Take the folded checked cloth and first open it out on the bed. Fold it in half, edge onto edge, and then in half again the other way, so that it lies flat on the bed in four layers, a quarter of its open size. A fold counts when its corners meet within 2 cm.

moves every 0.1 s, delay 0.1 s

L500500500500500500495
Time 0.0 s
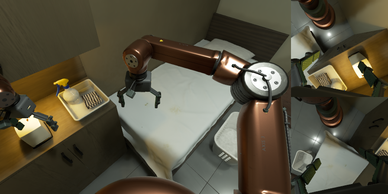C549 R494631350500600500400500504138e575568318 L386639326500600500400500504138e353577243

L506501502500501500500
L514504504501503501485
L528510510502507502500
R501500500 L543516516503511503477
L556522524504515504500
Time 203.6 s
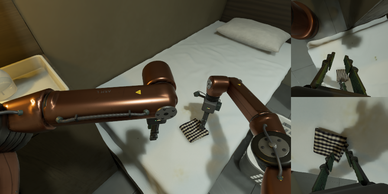C549 R584682356500598479550518584043e592604284 L507627316498600500487500599038e425564284

R500513500
R500509500
R500505500501499500503
R501502499501492499500
R502501498502484499505e505488498
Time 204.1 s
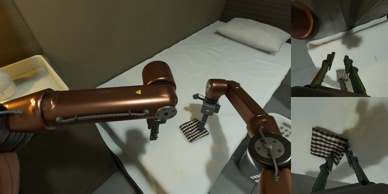C549 R584686356500598479549518585045e592605284 L507627316498600500487500599038e425564284

R503501497502479499500
R503500497503478499504
R503500497502479499500
R503500497502481499504
R503500497502483500500
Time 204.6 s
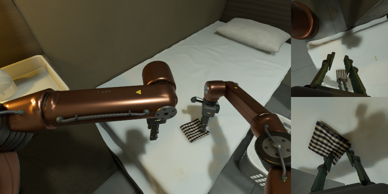C549 R585687355506598483525515596053e595600282 L507628316498600500487500599038e425564284

R503500497502485500500
R502500498502489500500
R501500499500494500500
R501498501494498500500
R501497502488500501503
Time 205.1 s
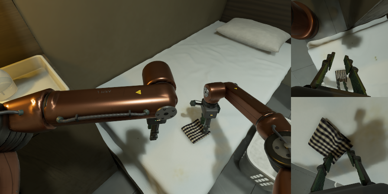C549 R586687354509599486509513599056e597599282 L507628316498600500487500599038e425564284

R501497502485500501500
R500497502487500501500
R498494500491500501500
R498489499e469523505
R499484498e493498502
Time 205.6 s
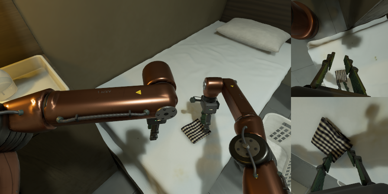C549 R587685355507595471509528595059e577615288 L507628316498600500487500599038e425564284

R500480499500501499500e507483500
R500479500501504498500e512477498
R498479502503508498500e514474497
R497479504505513497503e516473497
R495479505506518496503e516472496
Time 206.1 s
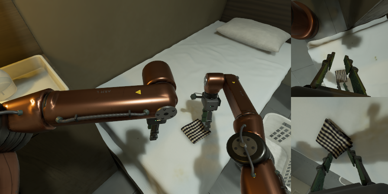C549 R586678355508596471514527595059e581607287 L507627316498600500487500599038e425564284

R494479506507521496500e516473495
R493479506507523496500
R493479506507524496500
R493478507508524497500
R493479507508524497500
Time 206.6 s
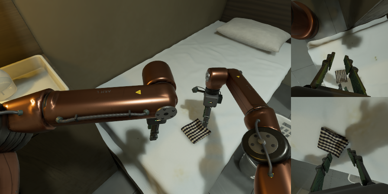C549 R584670358506597478543517589062e586597285 L507627316498600500487500599038e425564284

R493479507508524497503
R493479506507524498500
R493478506507524498500
R492479506507524499500
R493478507507524499500
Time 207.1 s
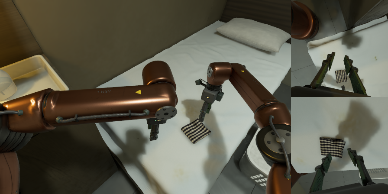C549 R581662360504599487570507571065e590589283 L507627316498600500487500599038e425564284

R492479507507524499500
R492479507506524499500
R493479507506524500504
R493479506506524501500
R493479506507524501500
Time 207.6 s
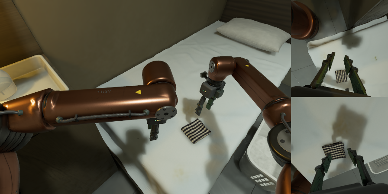C549 R578654363502600495589500545069e592583281 L507627316498600500487500599038e425564284

R493479506507523501500
R493481506506521501500
R495484505504517501500
R496489503503513501500
hold
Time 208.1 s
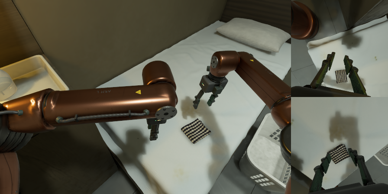C549 R576647366501600502598499518069e593579279 L507627316498600500487500599038e425564284

hold
hold
hold
hold
R501506499499498502500e500502500
R503514497498496504500
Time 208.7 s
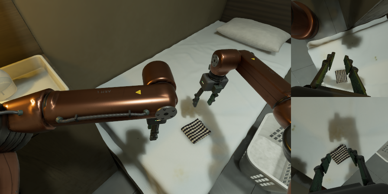C549 R575646366500600503599499513069e594578279 L507627316498600500487500599038e425564284

R506529495496493507500
R508540493495490510503
R509550492494487513500
R510554490494486515500
R510555490495486516500
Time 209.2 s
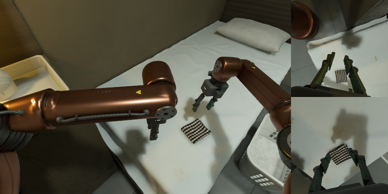C549 R578659364488599497596512525072e597590280 L507628316498600500487500599038e425564284

R510552490495487515500
R508544492497490512500
R505536495498493508500
R503527497499496505500
R501522498
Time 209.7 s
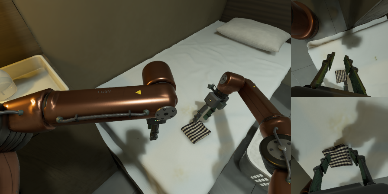C549 R581678361473596488588530537072e596607282 L507628316498600500487500599038e425564284

R500520499
R500517499
R497511500
R494506500
R493502501
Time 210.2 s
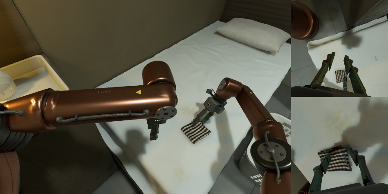C549 R581685361471595487587531538072e595611282 L507628316498600500487500599038e425564284

R492500501
R492499501
R492499500
R493499500
R493499500
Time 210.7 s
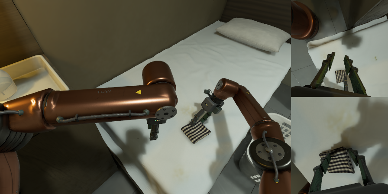C549 R578685361472595488587531538072e595611283 L507628316498600500487500599038e425564284

hold
hold
R501499501
R504498501
R505493501500500499500
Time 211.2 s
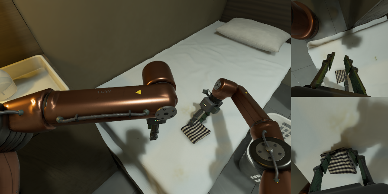C549 R577685362472595488587531538072e594611283 L507628316498600500487500599038e425564284

R505487501501500498500
R504480502502501496500
R503474503502502495500
R500464505502506492500
R497455507502509490500
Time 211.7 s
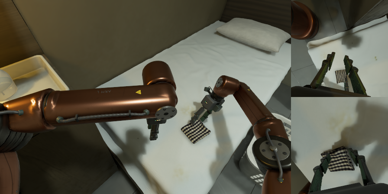C549 R578679362475596489589527537072e595605282 L507628316498600500487500599038e425564284

R496445509503512487500
R495439509504513486500
R494439509504514486500e486453498
R495442509504513487500
R495451508504511489500
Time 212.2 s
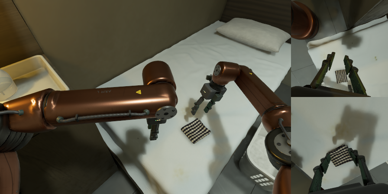C549 R577658366491600496597510523072e592587282 L507628316498600500487500599038e425564284

R496463506503509492500
R498477503
hold
hold
hold
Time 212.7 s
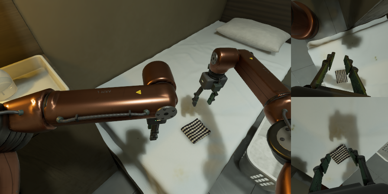C549 R576646368500600500599500514072e589581281 L507628316498600500487500599038e425564284

hold
R501507498499498502497
R503518496498495505494
R508536493496491509500
R511550491495488513495
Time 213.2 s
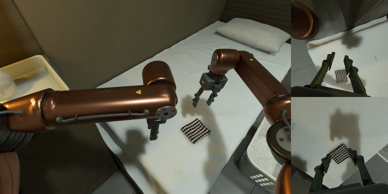C549 R576651367496600498598505518066e590584282 L507627316498600500487500599038e425564284

R513560490495485516500
R513564489496485517500
R512559489497486516500
R510551491497489513500
R506539494498492509500
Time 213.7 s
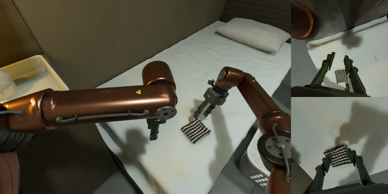C549 R581674363476596489590526535062e594604283 L507627316498600500487500599038e425564284

R503531496499495505497
R501524498500498502497
R500520499
R498513499
R495508499501500499500
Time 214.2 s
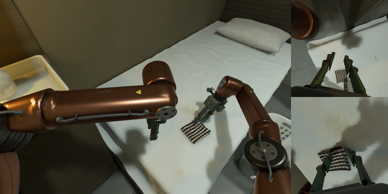C549 R582684362472595487587531538059e592614284 L507627316498600500487500599038e425564284

R491503499502500495500
R489501498505500490500
R489502497507500486500
R490502496508500485500e517459492
R492501496506500488500
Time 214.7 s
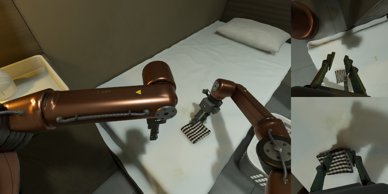C549 R578686362485599493590517539059e598603281 L507627316498600500487500599038e425564284

R494500497
R496500497
R496500498
R496500498500500499500
R496499498
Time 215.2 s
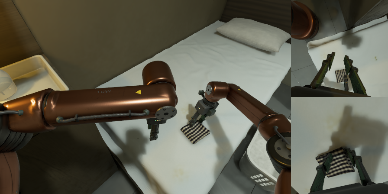C549 R576686361491600496591510540059e599598280 L507627316498600500487500599038e425564284

hold
R498499499500500501500
R500498500498500505500
R501497501496500510500
R503496501494500514500
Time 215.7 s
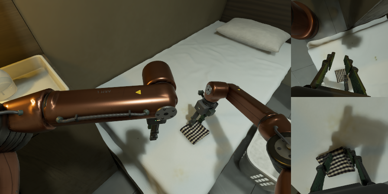C549 R576685361487599494591514540059e599599281 L507627316498600500487500599038e425564284

R505495502494500514500
R507494503495500511500
R508492503497500507500
R508488503
R506480503500501500503
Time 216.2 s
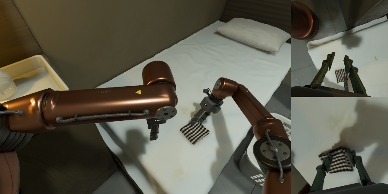C549 R578683361474596488588529538059e595608282 L507627316498600500487500599038e425564284

R503470504501503496500
R499460505502506492506
R496448508503510488500
R494439509503514485503
R492433511504515484500
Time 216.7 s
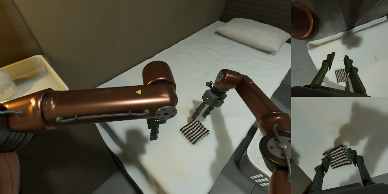C549 R578668364483598493593518530068e595596282 L507627316498600500487500599038e425564284

R491434511505516484500
R493444509505513487500
R495457507504510490500
R497473504502506494500
R498486502
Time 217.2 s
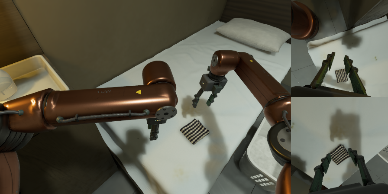C549 R576647368499600500599501515068e589582282 L507627316498600500487500599038e425564284

hold
hold
hold
R500503498500497500500
R501507496499493500497
R503514494498487500500
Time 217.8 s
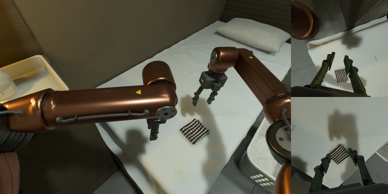C549 R575646368500600500599500515068e589582282 L507627316498600500487500599038e425564284

R504520492496482500494
R505524490495478500500
R505526489495476500496
R505527489495475501500
R506527489495475501496
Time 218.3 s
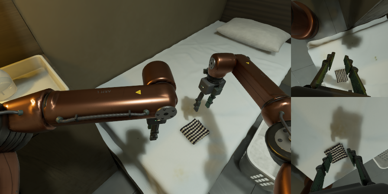C549 R577655364501600494592501540058e590586282 L507627316498600500487500599038e425564284

R506527490495475501500
R506527489495474502496
R505527489495474502500e501512503
R505527489494475503497e499514502
R505528489494475503500
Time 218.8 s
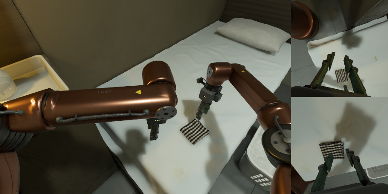C549 R579666360502599488572507569049e591591283 L507627316498600500487500599038e425564284

R505527489495475503497
R505527489495476503500
R505525490495478503500
R504524493496483503500
R503523495497489502500
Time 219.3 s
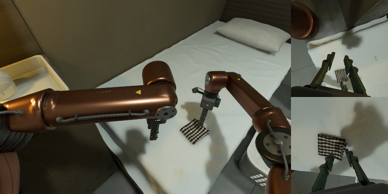C549 R581676356503598481546515587044e591598284 L507627316498600500487500599038e425564284

R504519498499494501500
R504515499
R505511500
R505510500
R504510500
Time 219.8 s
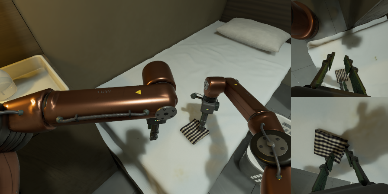C549 R583683356503598480539518590044e591602284 L507627316498600500487500599038e425564284

R502510500500499500500
R502507500501492500500
R502504499502484499505
R503502498502479499500
R503500497503478499508
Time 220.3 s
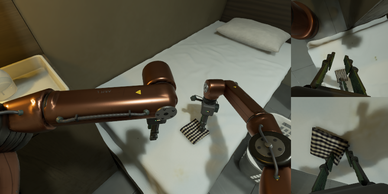C549 R584687356505598481531517594047e592602284 L507627316498600500487500599038e425564284

R504500498503479499500
R503500497502481500504
R503500497502483500500
R503499498502485500500
R502499498
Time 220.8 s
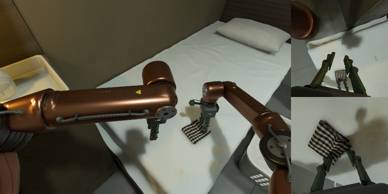C549 R585687355510599486505513599057e597598281 L507628316498600500487500599038e425564284

R501499499500494500500
R501499500496498500500
R501498501491499500503
R500497502488500499500
R499495503487500499500
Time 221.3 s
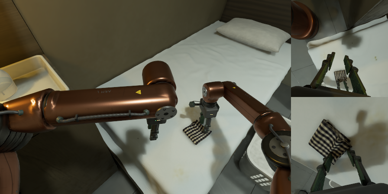C549 R586686355511598483498517598060e592601284 L507627316498600500487500599038e425564284

R499491501491500499497
R499486500497500500500
R500482499502501500500
R500479500504503500500
R499480501505507499500
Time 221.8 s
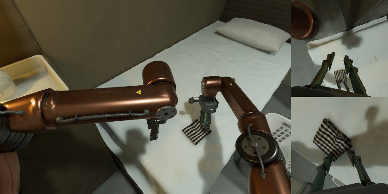C549 R586682355511596475498525597057e586603286 L507627316498600500487500599038e425564284

R497480503505512498503
R496481504506517497500
R494480506506521497500
R494481506506523498500
R494481507506523498500
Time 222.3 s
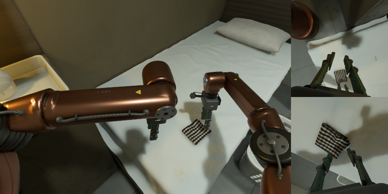C549 R585675357510598480518518597060e589597284 L507627316498600500487500599038e425564284

R494480507506523498500
R494480507506523498504
R494480507506524498500
R494480507506524499500e500485499
R494480506505524499500
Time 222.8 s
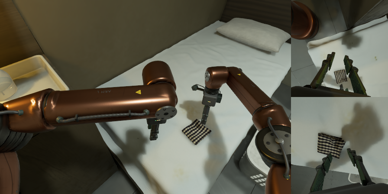C549 R582667360507599486548509587064e590592283 L507627316498600500487500599038e425564284

R494481506505523499500
R494481506505523499500
R494481507505523499503
R494480507505524500500
R493480507505524500504
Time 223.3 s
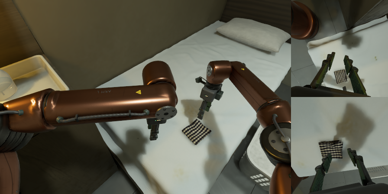C549 R580660362505599490573503568065e590587283 L507627316498600500487500599038e425564284

R493481507505524500500
R493481506505524500500
R494481506504524500500
R494481506504524501500
R494481507504523501500
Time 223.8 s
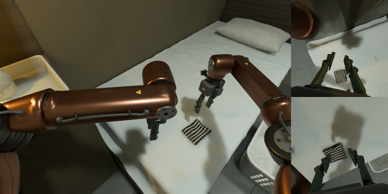C549 R578652365503600496591499541068e589584282 L507627316498600500487500599038e425564284

R494482506504522501500
R495484505503518501500
R496488504503514501500
R498493502
hold
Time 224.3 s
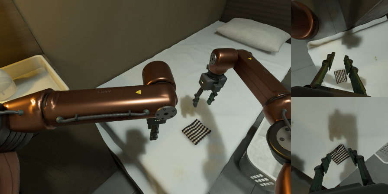C549 R576647368501600500599499516068e589581281 L507627316498600500487500599038e425564284

R500498500500502500500
hold
hold
hold
hold
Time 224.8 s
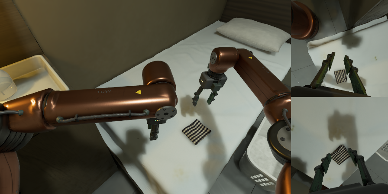C549 R576646368501600500599499513068e589581281 L507627316498600500487500599038e425564284

R500501498500496500500
R499504497500492500500
R499508494500487500500
R498511493500482500500
R498513491500478500500
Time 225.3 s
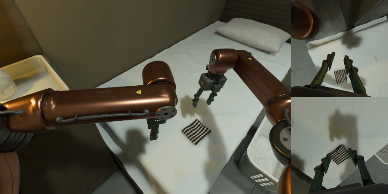C549 R575648367501600500597499524068e591581281 L507627316498600500487500599038e425564284

R498515490499476500497
R498516490499475500500
R498516490499474501497
R498516490500474501500
R498515490500474501500e511499495
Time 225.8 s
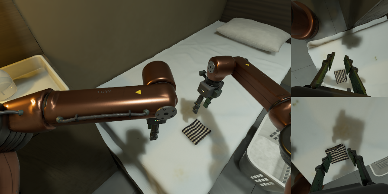C549 R574655363501600499583500556064e595582279 L507627316498600500487500599038e425564284

R498515490500475500500
R497515490499475500497
R498516490499475500500
R498516490499474500500
R498515490500474501500
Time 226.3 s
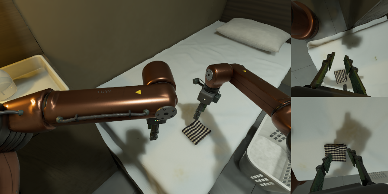C549 R574661359501600499559501581061e599582277 L507627316498600500487500599038e425564284

R498515490500474501497
R498516490499475501500
R498516490499475500500
R498516490499475500500
R498515490500475500497
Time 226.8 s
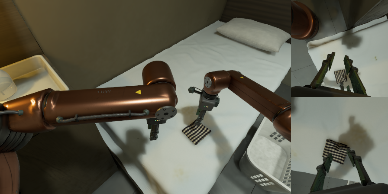C549 R573667355501600498528501596058e602584276 L507627316498600500487500599038e425564284

R498516489499474501500
R498516490499474501500
R498516490499474501500
R498515491500476501500e505503498
R498515491500479501500
